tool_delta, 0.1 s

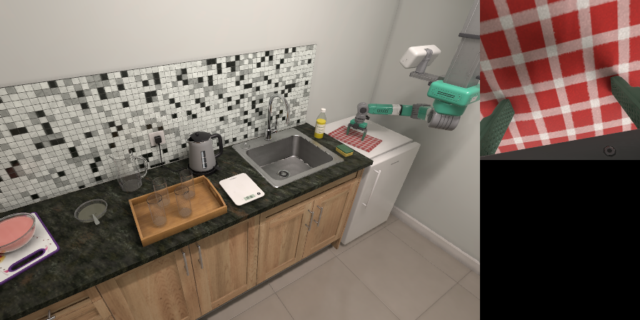R 863 971 1727, 0 100 0, 67 0 -74, 110. Base. Camera 1837, 0 57 82, 100 1 0

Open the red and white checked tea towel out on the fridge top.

R504501504500500493500
